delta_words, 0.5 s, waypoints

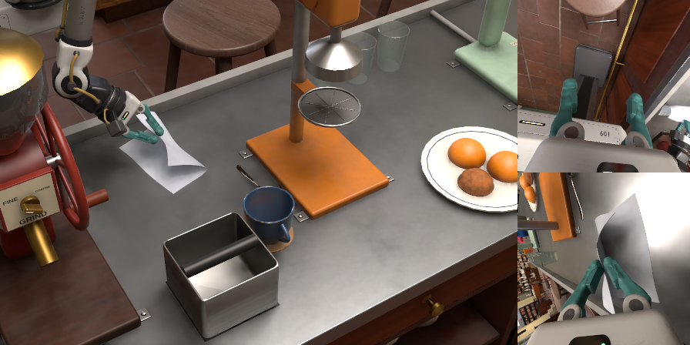R -196 976 1137, 71 71 2, -60 62 -51, 2. L -271 805 1633, 0 100 0, 52 0 -86, 72. Camera 1905, 0 69 73, 100 0 0

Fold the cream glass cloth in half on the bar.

R right 1 down 1 tipaway 0 close 2 L right 0 tipaway 0
